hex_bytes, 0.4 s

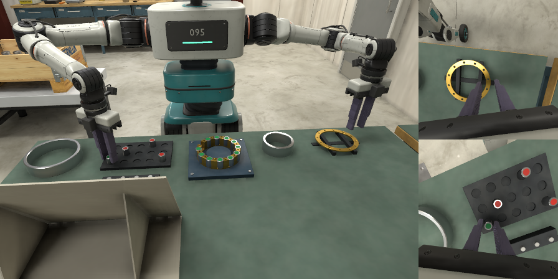R -332 512 691, 0 100 0, 89 0 -45, 29. L 505 477 812, 0 100 0, 95 0 30, 34. Base. Camera 1405, -1 55 84, 100 2 0

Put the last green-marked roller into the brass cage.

7FB805822800800800FFF800800800800800800BBF800800800
